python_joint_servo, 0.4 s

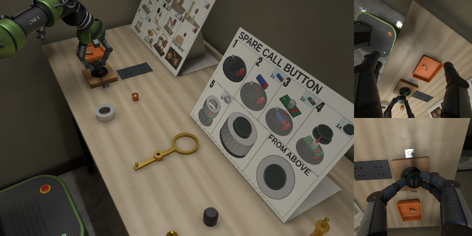R joints -38 4 85 -29 -60 -130, 470 23 70, 0 0 -100, -100 6 0, 27, tips 0 -22 145, 12 22 146, -12 23 147. L joints 1 -17 113 -15 -59 -157, 416 250 117, 0 0 -100, 94 35 0, 126, tips 0 75 145, 12 -74 147, -12 -74 147. Torso joints 790. Base. Camera 202 -907 683, 39 62 -68, 84 -54 0
right.servo_j([-0.662, 0.062, 1.484, -0.512, -1.041, -2.275])
right.gripper.move(0.027)
right.move_thumb(0.000, -0.022, 0.145)
right.move_index(0.012, 0.022, 0.146)
right.move_middle(-0.012, 0.023, 0.147)
left.servo_j([0.014, -0.300, 1.977, -0.256, -1.025, -2.738])
left.gripper.move(0.126)
left.move_thumb(0.000, 0.075, 0.145)
left.move_index(0.012, -0.074, 0.147)
left.move_middle(-0.012, -0.074, 0.147)
torso.move(0.790)
base.move(0.000, 0.000, 0.000)

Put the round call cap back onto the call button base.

right.servo_j([-0.675, 0.093, 1.448, -0.520, -1.041, -2.258])
right.gripper.move(0.013)
right.move_thumb(0.000, -0.018, 0.144)
right.move_index(0.012, 0.020, 0.146)
right.move_middle(-0.012, 0.019, 0.146)
left.move_thumb(0.000, 0.074, 0.145)
